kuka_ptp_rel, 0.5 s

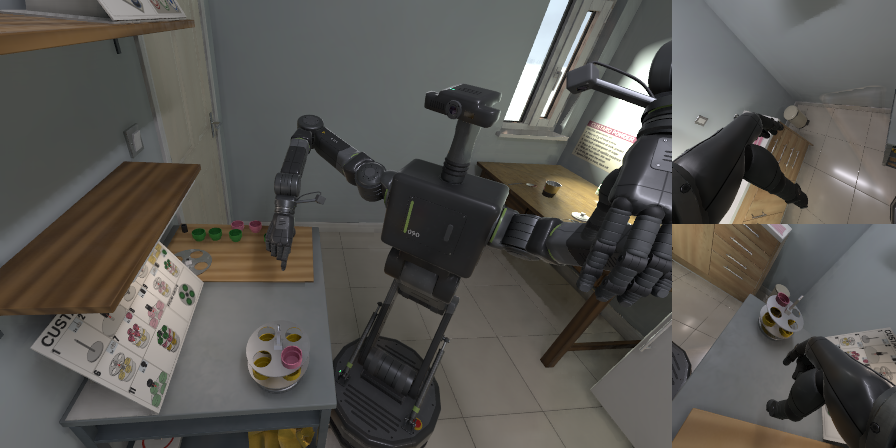R joints 57 111 -65 138 93 -39 -2, 284 -345 163, 0 -1 -100, 86 51 0, 40, tips 15 9 124, 15 84 126, 6 44 74, -10 40 66, -21 39 59. L joints 131 40 -66 80 87 -115 40, 419 244 580, 0 0 -100, -100 0 0, 96, tips 15 12 123, 21 -106 124, 4 -106 125, -13 -107 122, -28 -104 102. Torso joints 325. Base. Camera 823 132 783, -72 -42 -56, -55 83 9

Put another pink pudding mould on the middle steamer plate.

R: PTP_REL {A1 10.68, A2 18.67, A3 -21.37, A4 -5.25, A5 22.19, A6 0.69, A7 -38.75}
R: GRIP(40.1)
L: PTP_REL {A1 0.11, A2 -0.07, A3 0.00, A4 -0.15, A5 -0.01, A6 -0.06, A7 -0.07}
